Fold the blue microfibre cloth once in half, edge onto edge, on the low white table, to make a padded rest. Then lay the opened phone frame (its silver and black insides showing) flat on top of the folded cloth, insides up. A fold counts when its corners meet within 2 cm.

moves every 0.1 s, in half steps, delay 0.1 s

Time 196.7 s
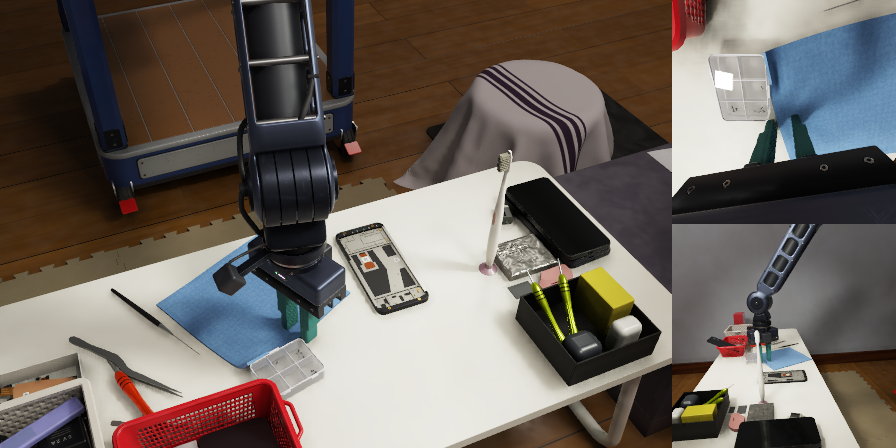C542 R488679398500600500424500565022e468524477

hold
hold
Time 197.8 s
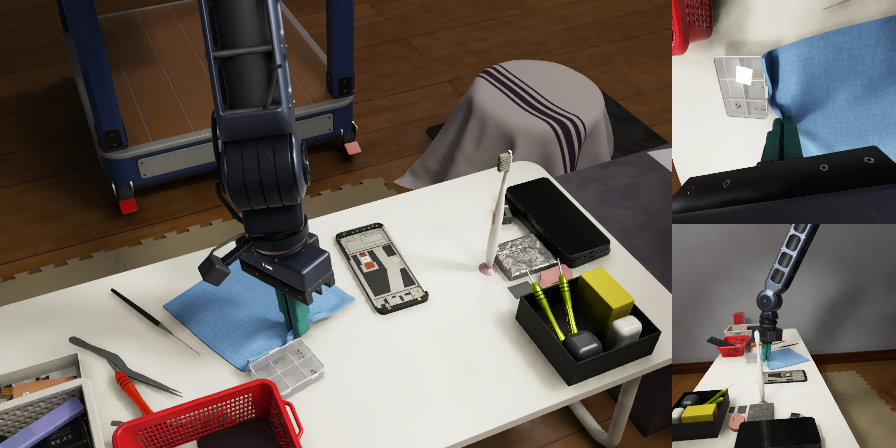C542 R487678398514598488426519564003e458515471

R502494502471500465500
R502494500471500463500
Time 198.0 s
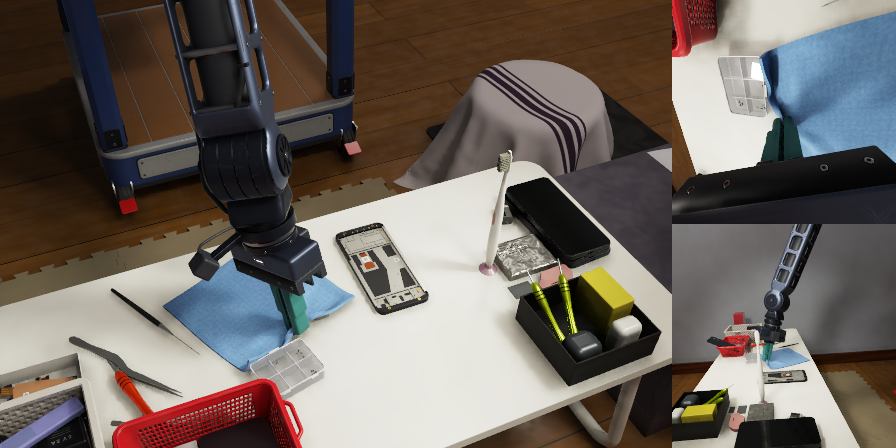C542 R487678399523595480428531562003e446513466

R500494500471500463500
R500494500471500463500e263608513
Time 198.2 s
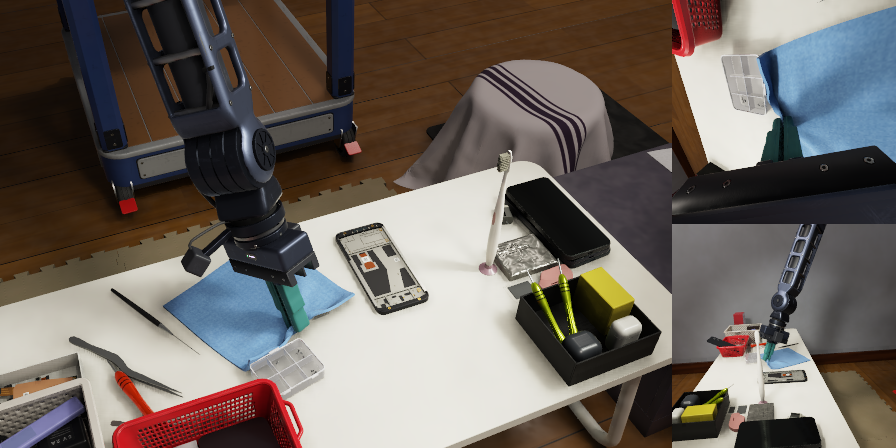C542 R488677399532590472432543559003e429515463

R498494502469500463500e274634538
R494492501469500465500
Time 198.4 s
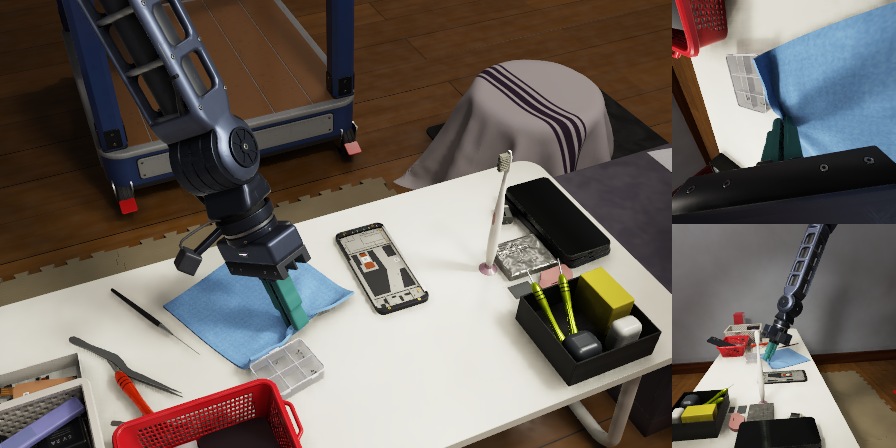C542 R487677399541584465436554555003e410523463

R482492509478500474500
R473492516486500484500
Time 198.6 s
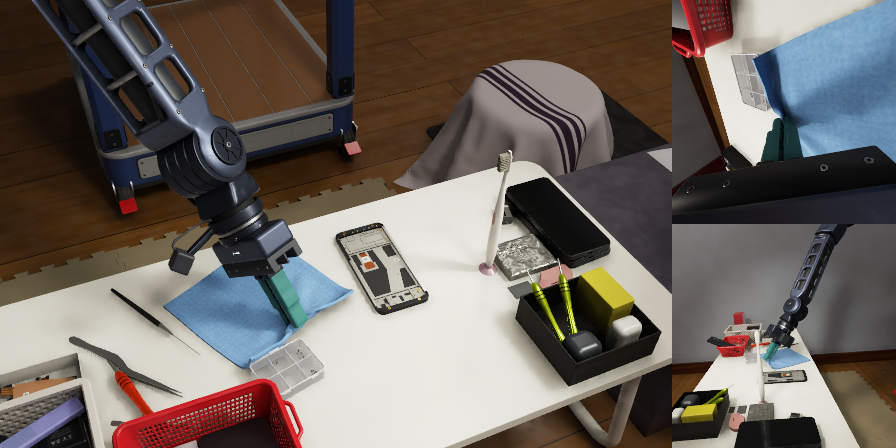C542 R487677399549577458442564550003e394533467

R461494530
R449496543
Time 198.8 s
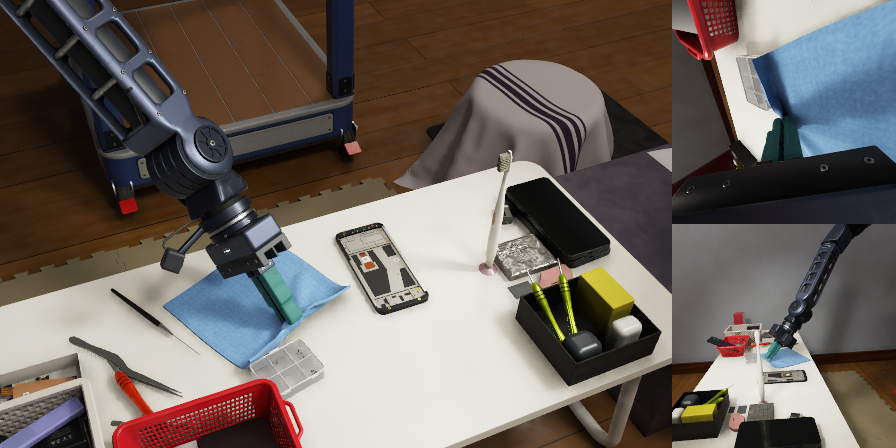C542 R485676400553572454446570547003e383541471

R435494555
R426492564
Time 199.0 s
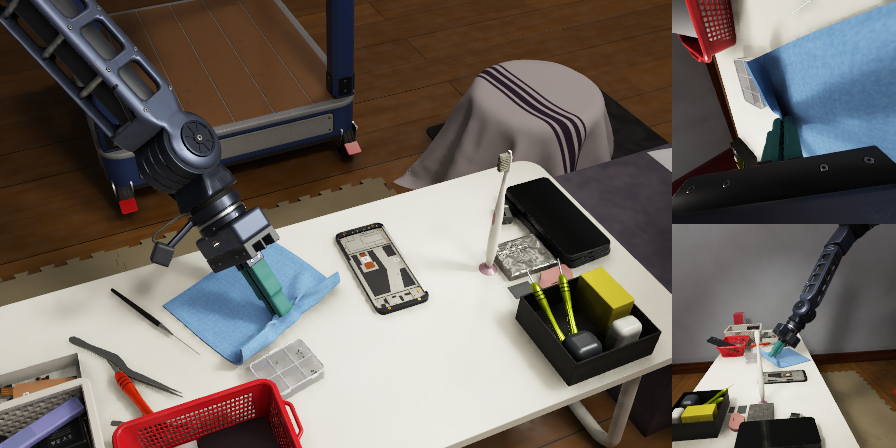C542 R482675403553570453447571546003e376542473

R425490566
R430490562
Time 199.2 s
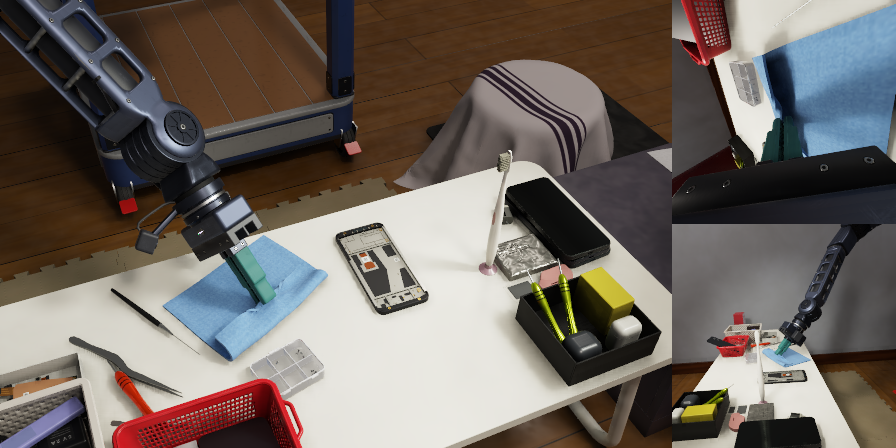C542 R476675408553570453447571546003e369541475

R437496553
R444502546
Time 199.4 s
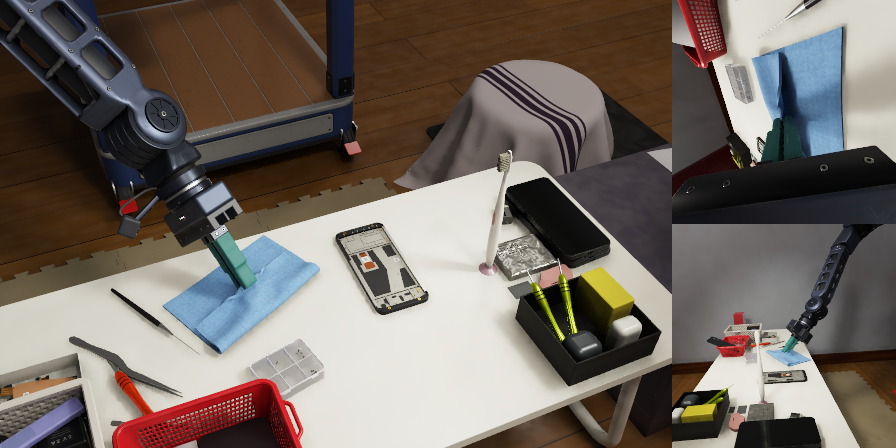C542 R469674414554570453447571546003e362540478

R458506536
R471508528
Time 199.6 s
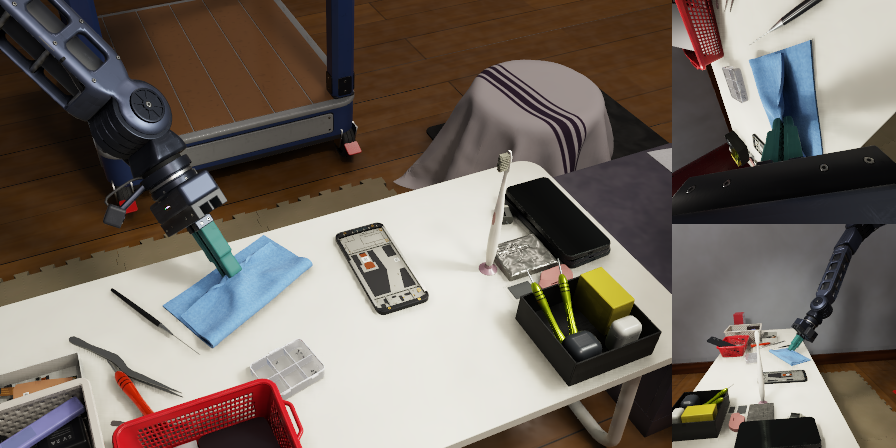C542 R464674418554570453447571546003e356540480

R483506516
hold
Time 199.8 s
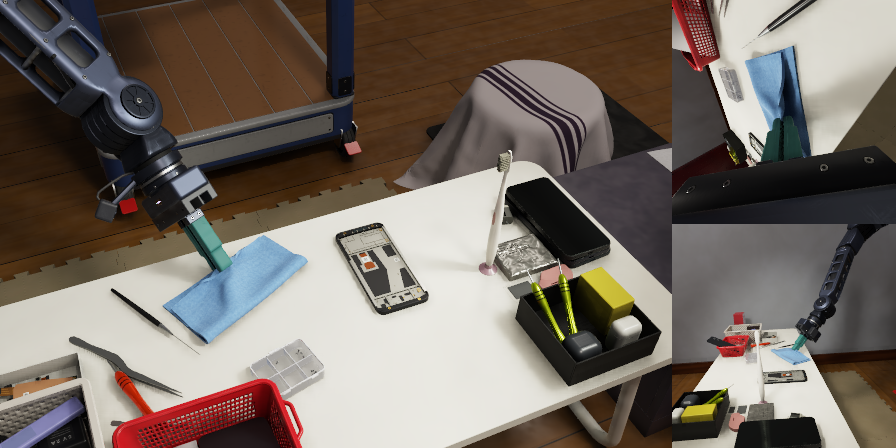C542 R462674421554570454447571546003e353540482

hold
hold
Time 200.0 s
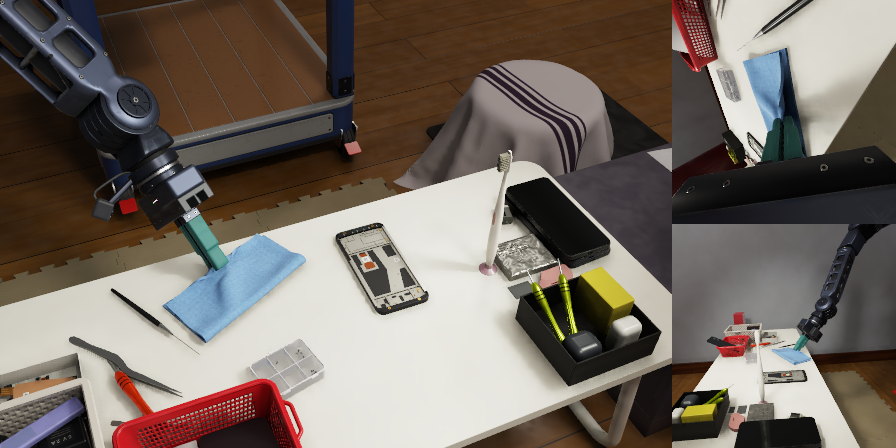C542 R461675422554570454447571546003e352541483

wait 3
R500500500500500500512
hold
hold
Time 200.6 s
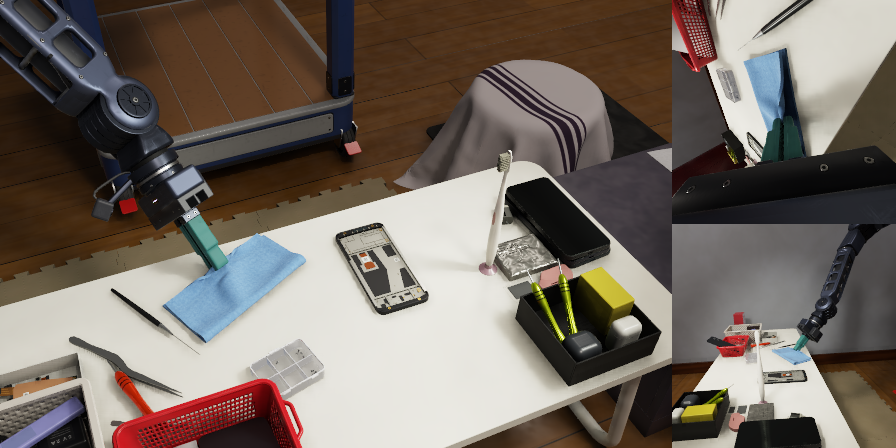C542 R461675422554571454447571546003e352541483

hold
hold
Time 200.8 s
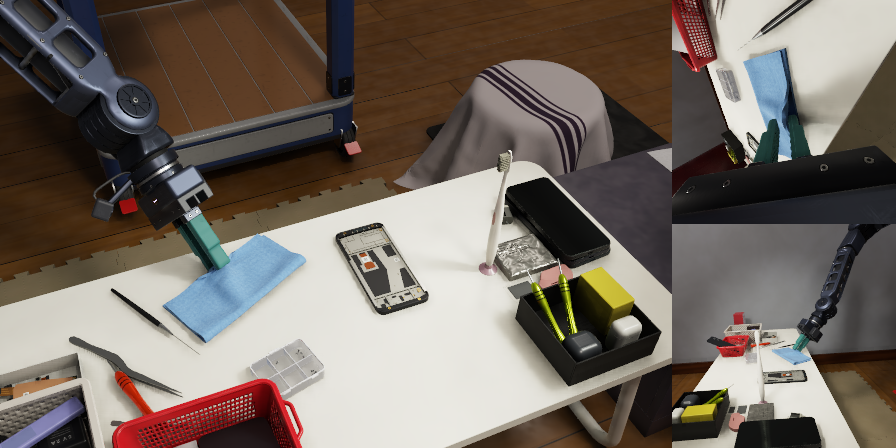C542 R461675422554571454447571546015e352541483

hold
R498496502504500503500
R488484512512500514500e539424455
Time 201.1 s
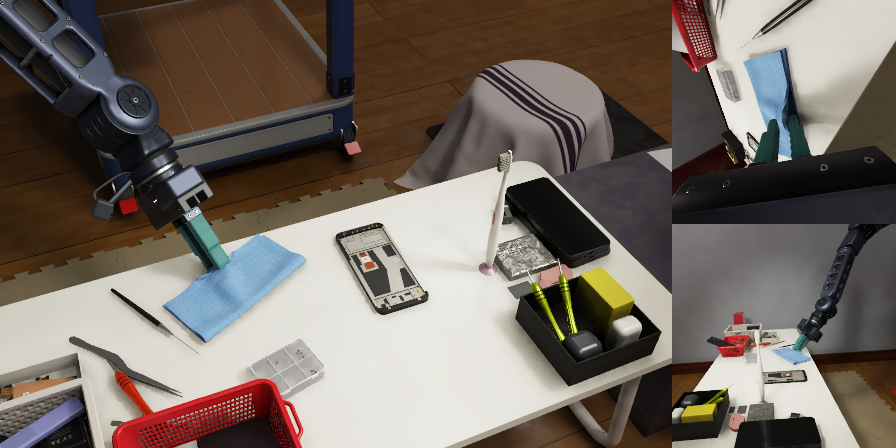C542 R461675422554571454447571546015e352541483

R485468520521500523500e585358420
R495452521525500532500e641312400
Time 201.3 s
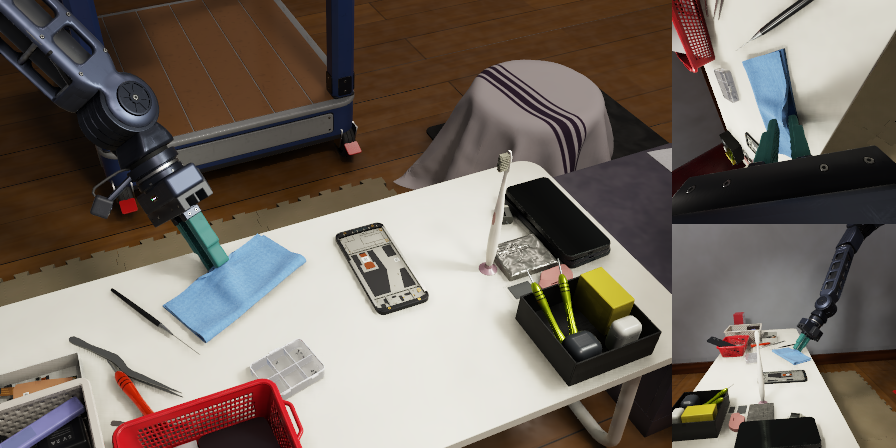C542 R460674423551574456444567548015e353538481

R512444514527500534500e683302402
R530442505527500532500e708316420
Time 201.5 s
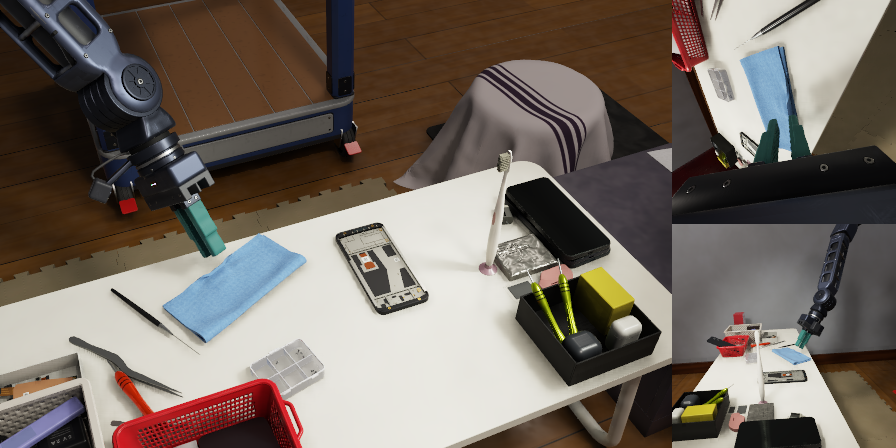C542 R459670425544581462439558553015e362524473

R539446498527500532500e723336443
R535458493521500523500e685380467
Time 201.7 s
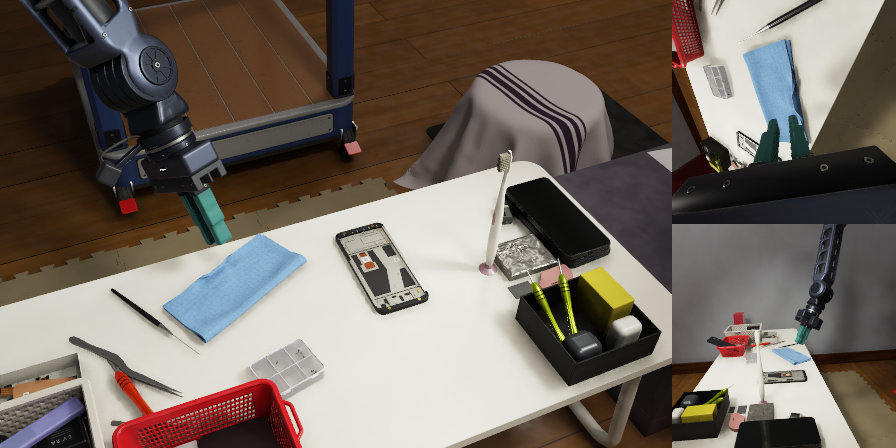C542 R462665425537588469434548557015e377508465

Re619428486
R509488497
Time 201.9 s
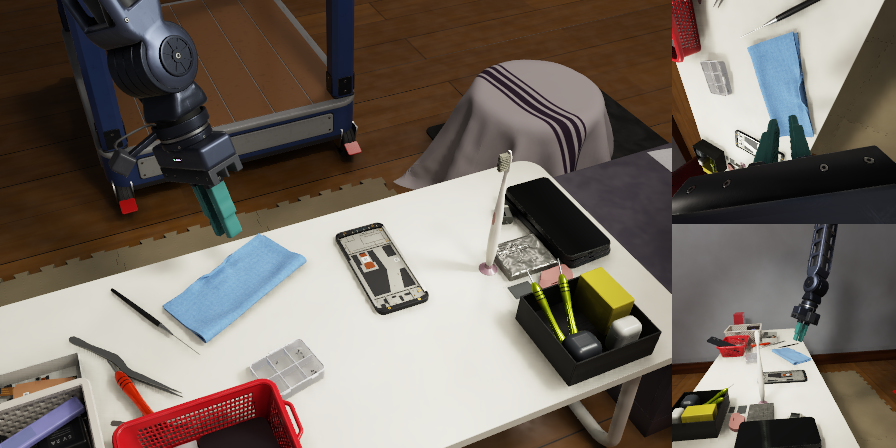C542 R465662425531592474431540560015e394497462

hold
hold
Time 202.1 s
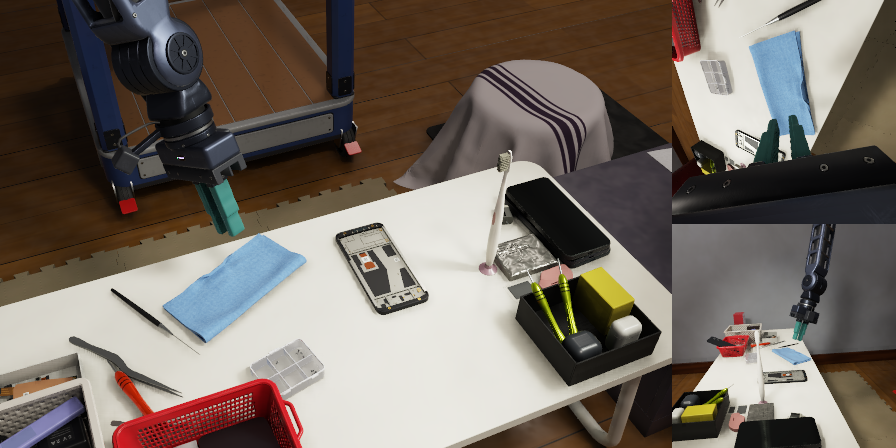C542 R465661425530592475430539560015e400493461

hold
R522500501501486506540
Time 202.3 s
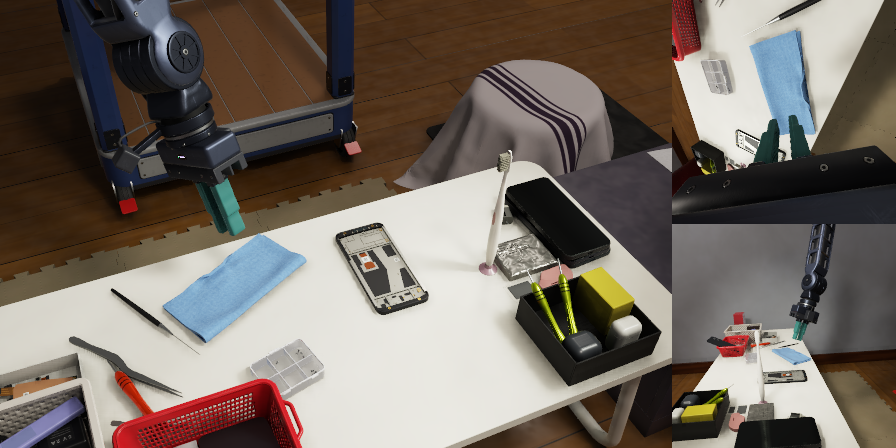C542 R465661425530592475430539560015e401493461

R544498503502470512540
R568496502502458516540
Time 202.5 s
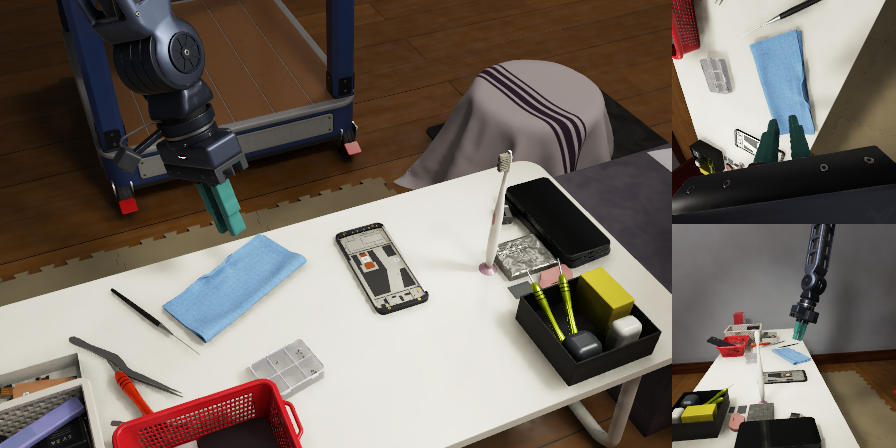C542 R467661425529593476428537558015e402493461

R576494504503454519540
R581494502503454519540
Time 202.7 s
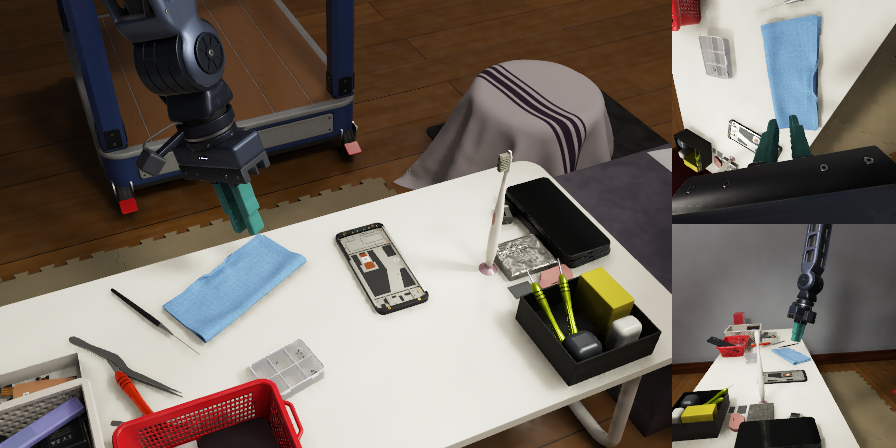C542 R473661425527594480419533548027e414490461

R584494505503454519540
R582498504503454519540
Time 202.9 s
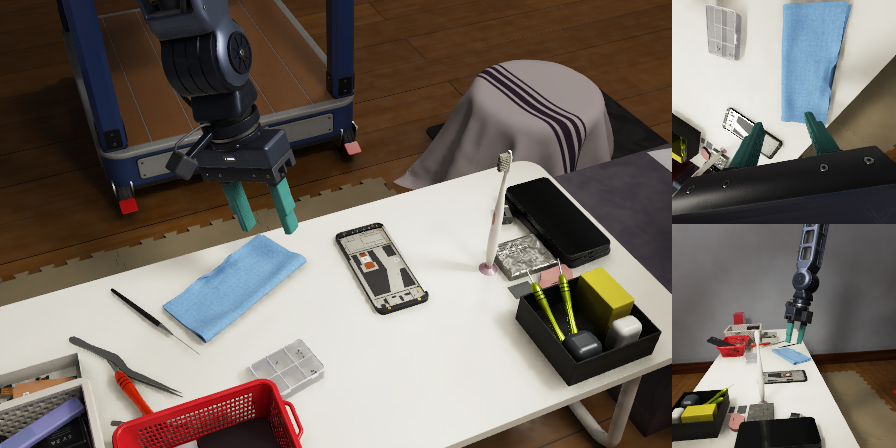C542 R480661425525596485412529537066e429487462

R583498502501454518500
R583502502501454518500
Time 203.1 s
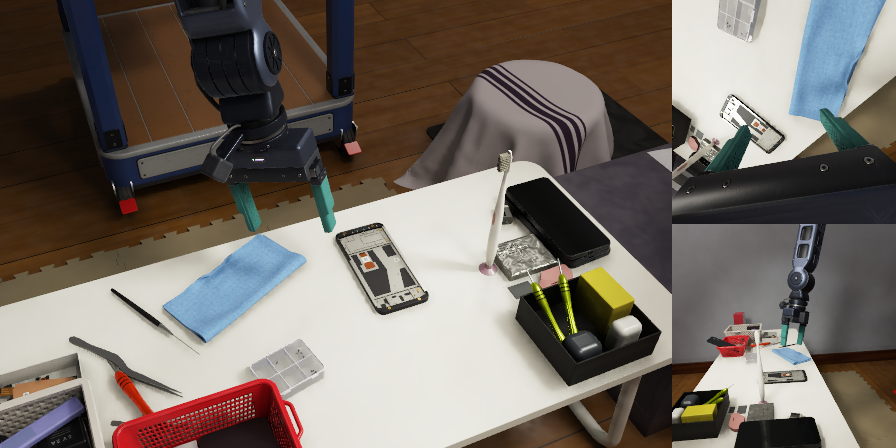C542 R486660425521597489406524525096e443486465

R583504502503454519500
R581508502503454519500
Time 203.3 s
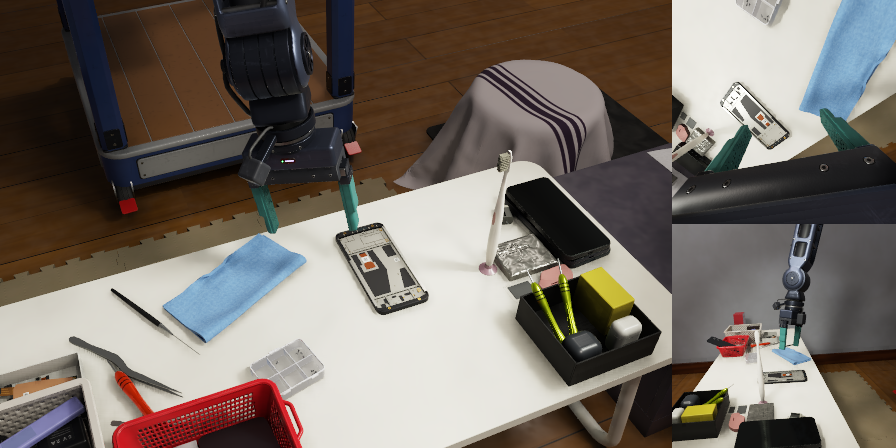C542 R493661425518598492403519512096e455486469

R581512502503454519500e619536555
R577522502502454516500e607546555
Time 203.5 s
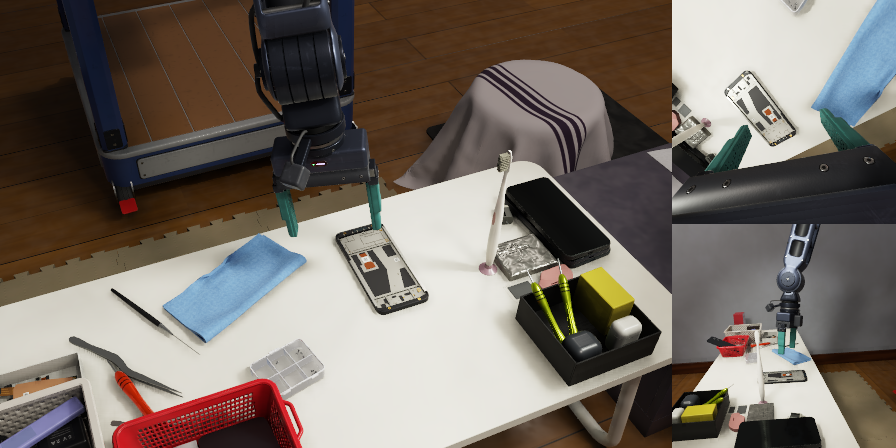C542 R500661426513599495401513499096e466488473

R574528503502454516500e595556553
R561528501502454516500
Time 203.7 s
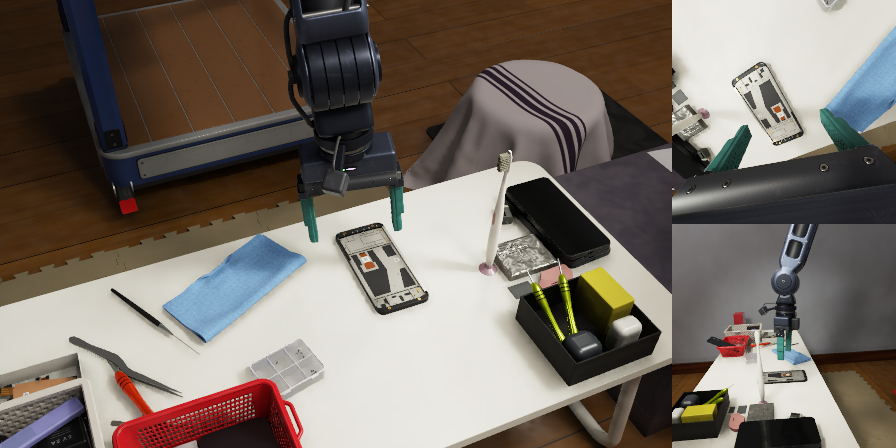C542 R507663426509600498401508486096e475491477

R546526503504458517500
R524516500502470512500
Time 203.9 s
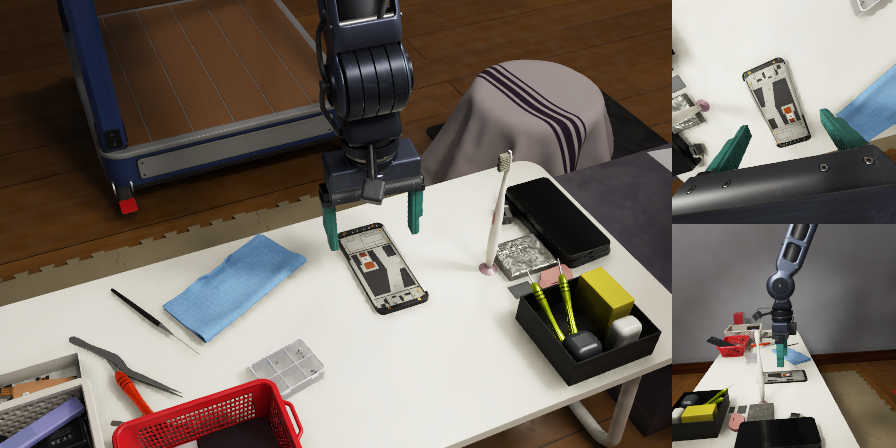C542 R512665426504600499404504473096e483496481

hold
hold
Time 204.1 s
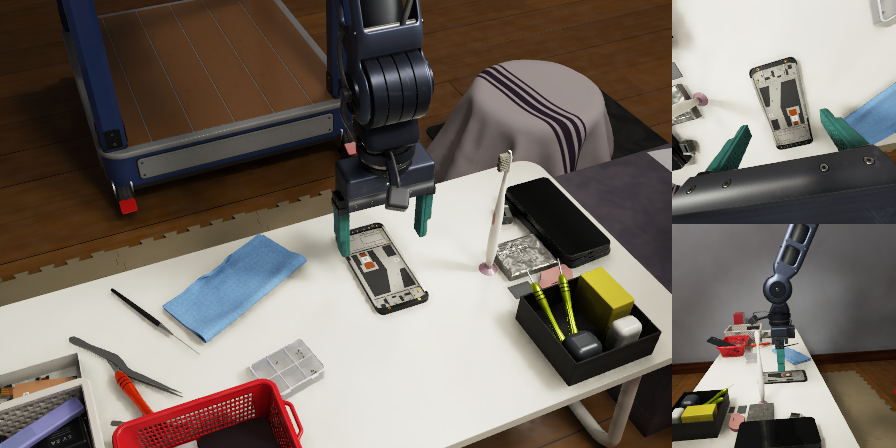C542 R514667426501600500407501464096e487500484

R500500500
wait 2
R498524500500498500500
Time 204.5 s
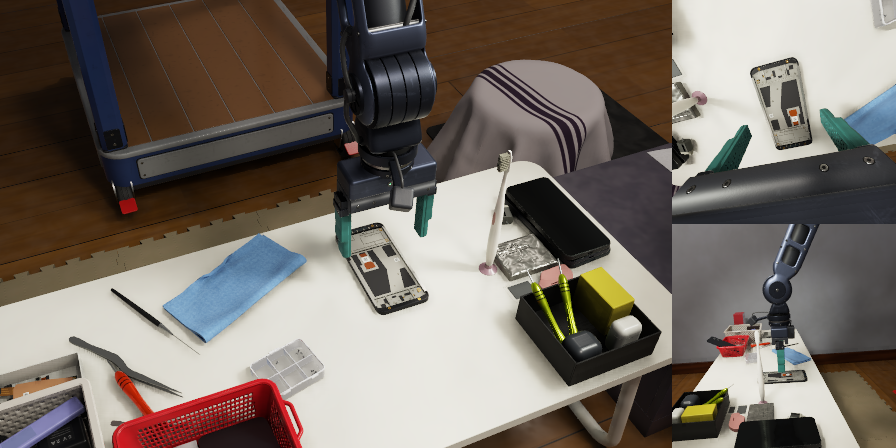C542 R514667426500600500407500463096e487501484

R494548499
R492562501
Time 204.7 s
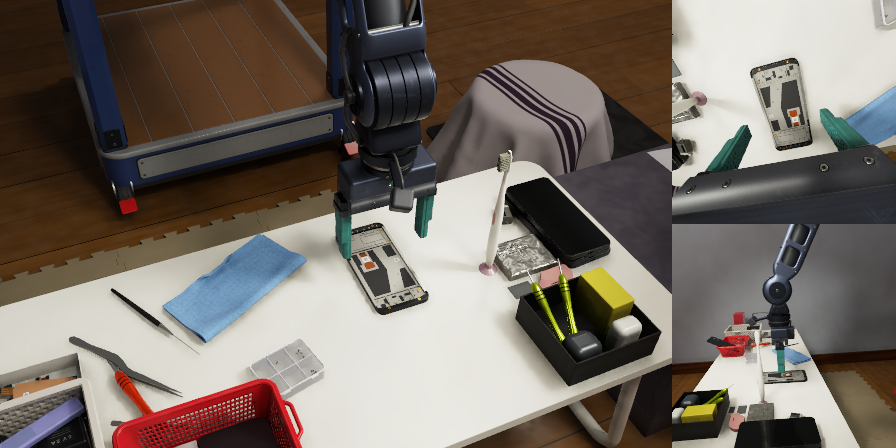C542 R514669426500600500407500463096e487501484

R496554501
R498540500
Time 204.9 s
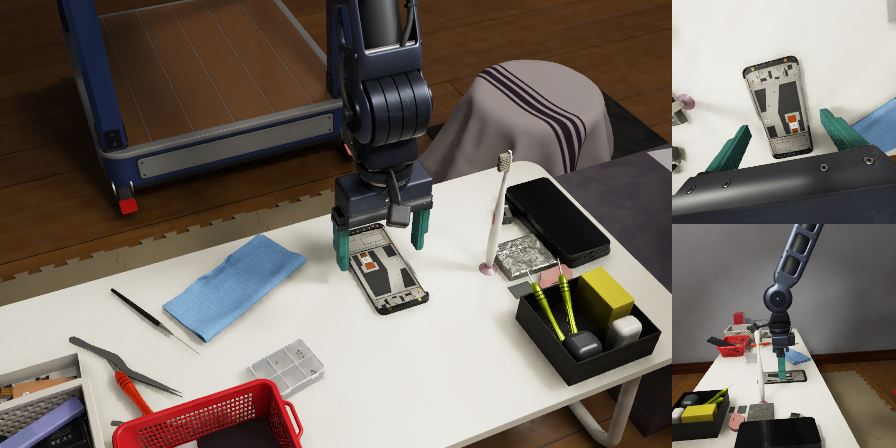C542 R513674426500600500407500463096e487507484

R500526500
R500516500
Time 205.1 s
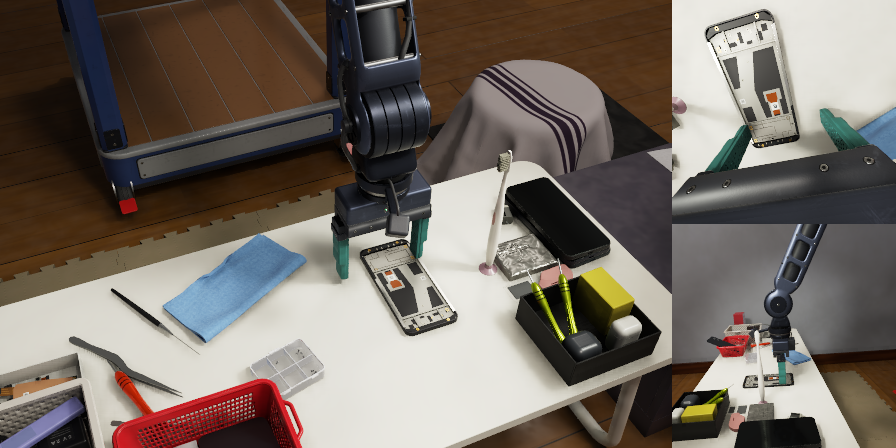C542 R513677426500600500407500462096e486511484

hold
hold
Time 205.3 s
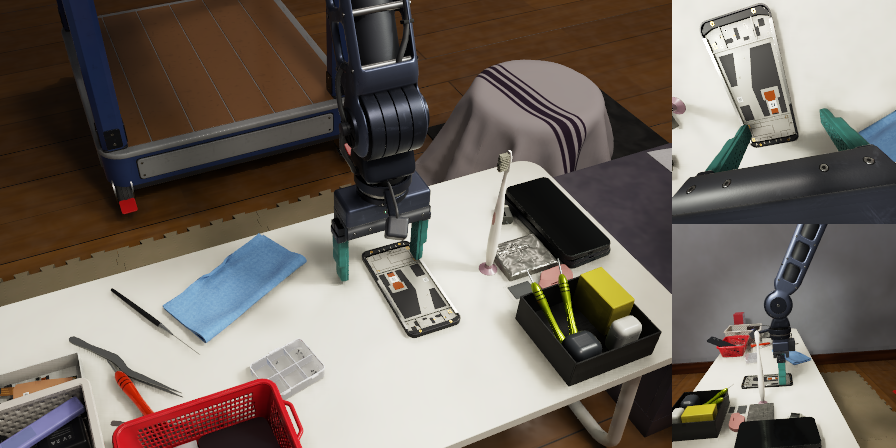C542 R513678426501600501407501462096e485512484

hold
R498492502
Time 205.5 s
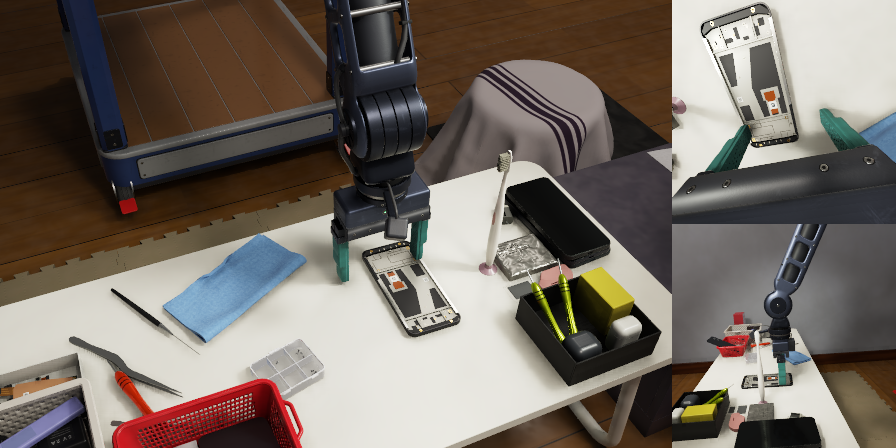C542 R513678426502600501407502462096e485512484

R500476498
R514468486497498504500
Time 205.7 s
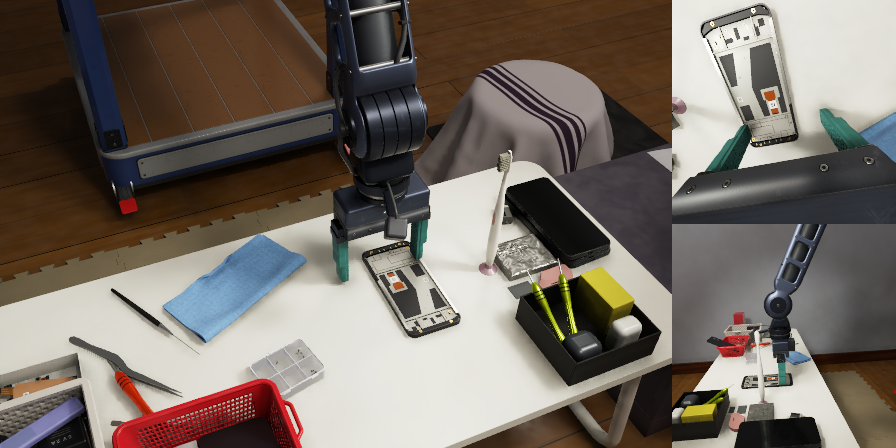C542 R513677426502600501407502462096e484511483

R533468471
R545486458500496502500
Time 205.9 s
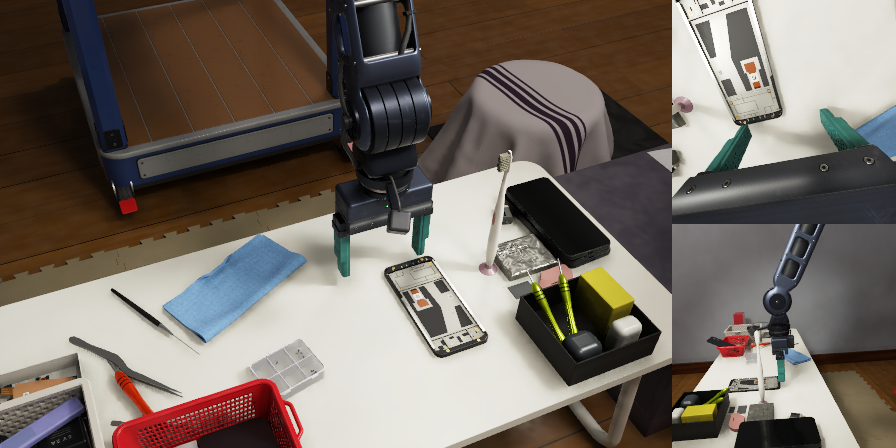C542 R514674425501600500408501462096e486509484

R547502455500496502500
R536520465
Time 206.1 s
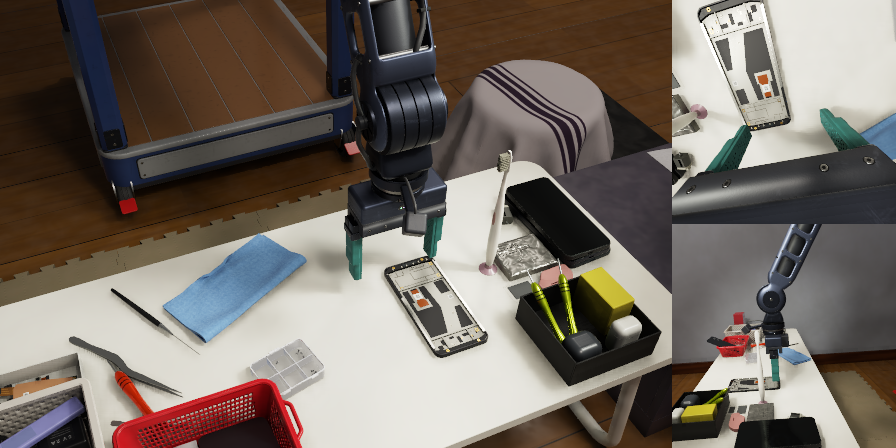C542 R518673421500600500408500461096e487510485

R524528477
R509530491
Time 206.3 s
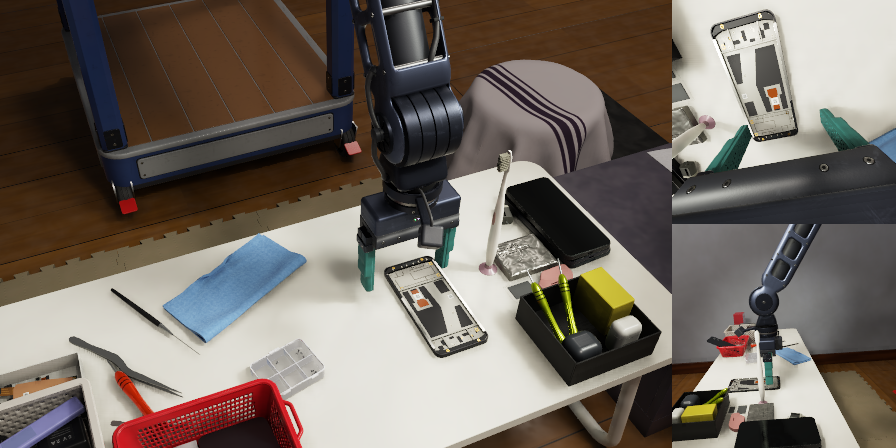C542 R521675418500600500408500460096e487516486

R505524495
hold
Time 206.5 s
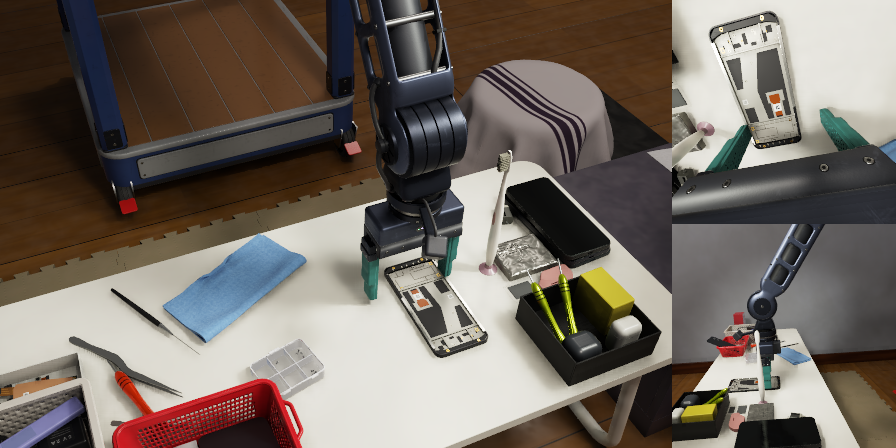C542 R522677417500600500408500460096e487520487

R500512500
hold
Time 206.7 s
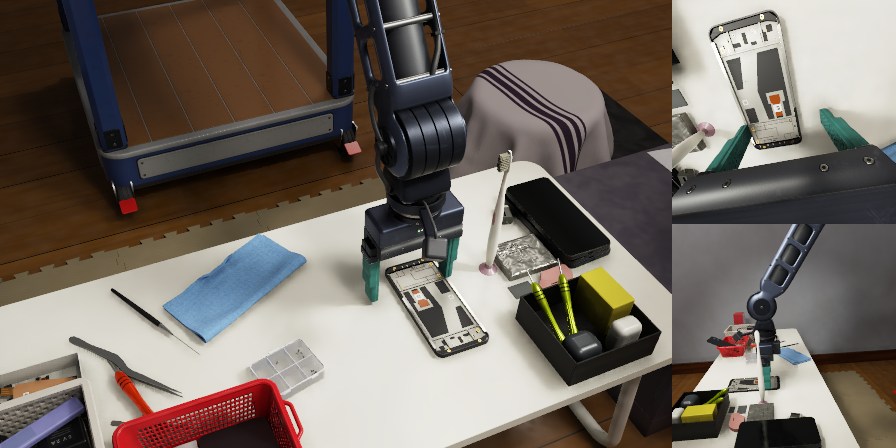C542 R522677417501600501409501460096e486521486

hold
hold
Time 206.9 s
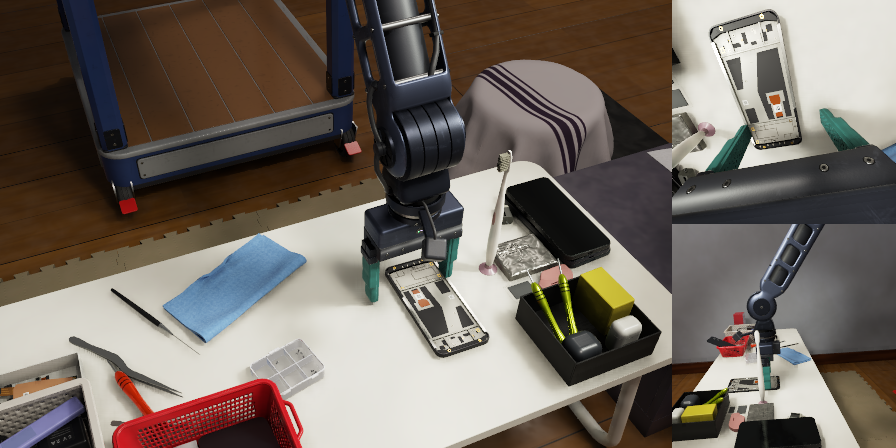C542 R522678417501600501409501460096e486521486

R498496502
R498484500
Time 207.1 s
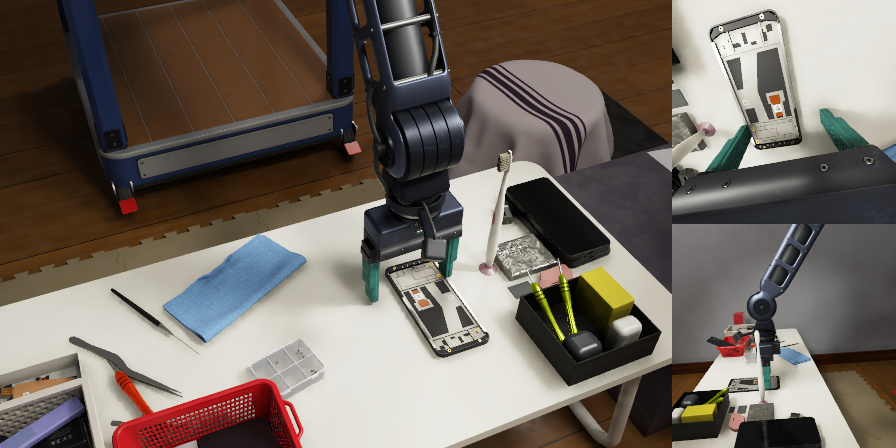C542 R522678417501600501409502460096e486521486

R502474498
R509468491
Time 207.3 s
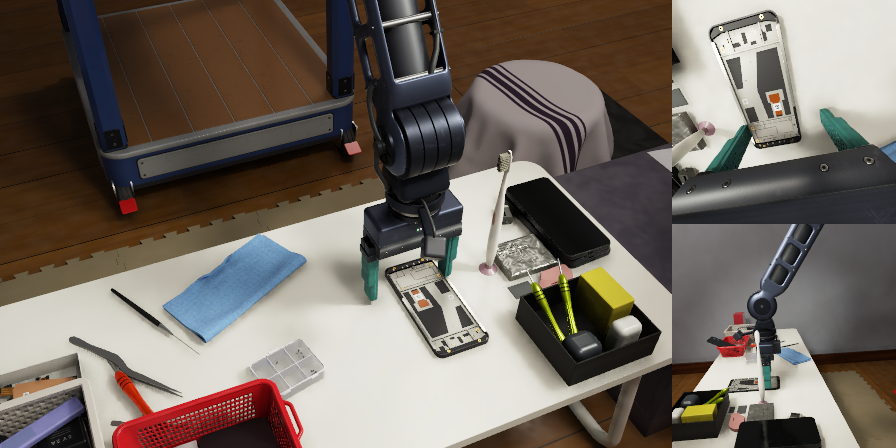C542 R522677417501600500408501460096e486520486

R521476479
R534486465
